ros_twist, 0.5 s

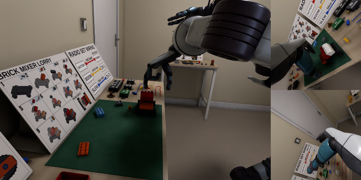R 482 -539 450, 97 7 -25, 1 -98 -22, 119, tips 21 -14 152, 30 130 154, 6 130 155. L 626 -244 138, 8 43 -90, -98 19 0, 56, tips 22 -6 153, 21 -110 155, 9 -55 92. Base. Camera 825 539 414, -11 -93 -35, -99 11 4

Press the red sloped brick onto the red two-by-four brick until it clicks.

right_twist: {linear: {x: 0.000, y: 0.000, z: 0.000}, angular: {x: 0.00, y: 0.00, z: 0.00}}
right_gripper: {position: 0.119}
right_thumb: {thumb_x: 0.000, thumb_y: 0.000, thumb_z: 0.000}
right_index: {index_x: 0.000, index_y: 0.000, index_z: 0.000}
right_middle: {middle_x: 0.000, middle_y: 0.000, middle_z: 0.000}
left_twist: {linear: {x: -0.009, y: -0.044, z: -0.032}, angular: {x: 0.00, y: 0.00, z: 0.00}}
left_gripper: {position: 0.046}
left_thumb: {thumb_x: 0.002, thumb_y: -0.014, thumb_z: 0.000}
left_index: {index_x: 0.001, index_y: 0.014, index_z: 0.000}
left_middle: {middle_x: 0.000, middle_y: 0.000, middle_z: 0.000}
cmd_vel: {linear: {x: 0.000, y: 0.000}, angular: {z: 0.000}}
